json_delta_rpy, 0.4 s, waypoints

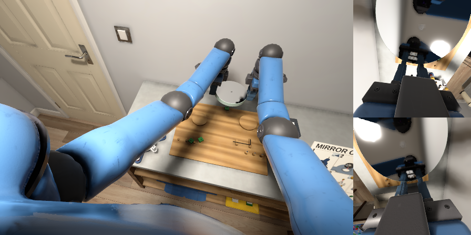R 717 -146 242, 0 -2 -100, 100 10 0, 30. L 700 30 241, -1 2 -100, -100 -10 0, 30. Base. Camera 100 22 851, 53 17 -83, 31 -95 0

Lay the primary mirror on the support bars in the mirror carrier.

{"right": {"position": {"x": -1.1, "y": 9.3, "z": 3.4}, "rotation": {"roll": 1.1, "pitch": -0.2, "yaw": -0.1}}, "left": {"position": {"x": -0.4, "y": -8.8, "z": 4.4}, "rotation": {"roll": -1.1, "pitch": -0.5, "yaw": 0.0}}, "base": {"forward": -1.8, "left": 8.3, "turn_left": 0.0}}
